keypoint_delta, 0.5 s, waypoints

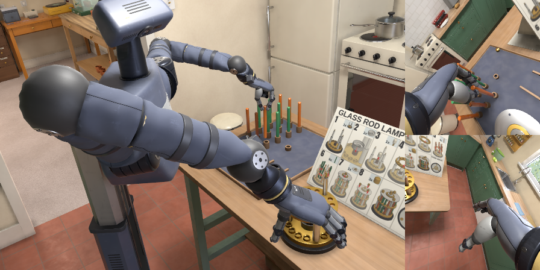R 142 552 541, 0 100 0, 100 0 -3, 96, tips 15 -12 123, 21 106 124, 4 106 125, -13 107 122, -28 104 102. L 183 689 1401, 0 100 0, -97 0 -23, 5, tips 15 -35 124, 24 -55 126, 6 -56 126, -10 -41 57, -22 -42 51. Base. Camera 892, -5 49 87, 99 11 0

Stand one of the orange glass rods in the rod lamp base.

R500500500 L513457449505499502495499498t501491497i499504499m500505498r500499499l500501500 B500500500
